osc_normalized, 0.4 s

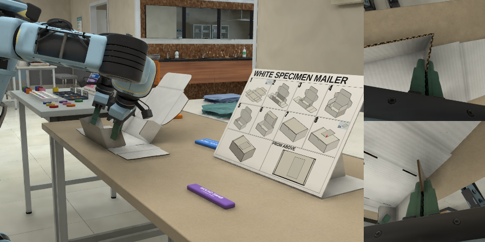R 408 -148 55, -10 45 -89, -77 -60 -22, 2. L 436 102 58, -25 27 -93, 47 87 13, 2. Base. Camera -138 -1355 331, 54 82 -17, 83 -55 0

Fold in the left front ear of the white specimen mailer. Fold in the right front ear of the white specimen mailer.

[0.022, 0.015, -0.003, -0.038, 0.021, 0.134, 1.00, -0.047, -0.057, -0.011, 0.126, -0.008, -0.389, 1.00, 0.000, 0.000, 0.000]
